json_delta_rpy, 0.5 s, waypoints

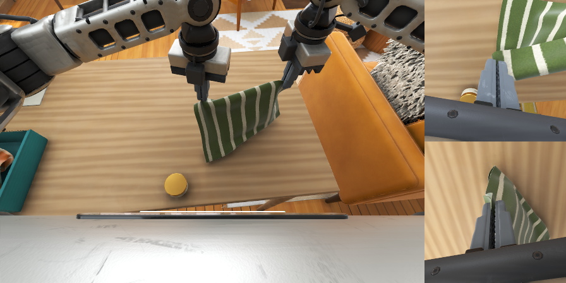R 449 -188 173, -1 -1 -100, -99 -16 1, 3. L 408 24 172, 0 0 -100, -24 -97 0, 2. Base. Head 0 63. Camera 103 0 520, 45 0 -89, 0 -100 0

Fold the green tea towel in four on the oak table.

{"right": {"position": {"x": -2.0, "y": 2.1, "z": 10.7}, "rotation": {"roll": 0.0, "pitch": 0.1, "yaw": 0.0}, "grip": 0.05}, "left": {"position": {"x": -1.0, "y": 2.6, "z": 11.6}, "rotation": {"roll": 0.3, "pitch": 0.0, "yaw": -7.2}, "grip": 0.00}, "head": {"pan": 0.1, "tilt": -0.1}}
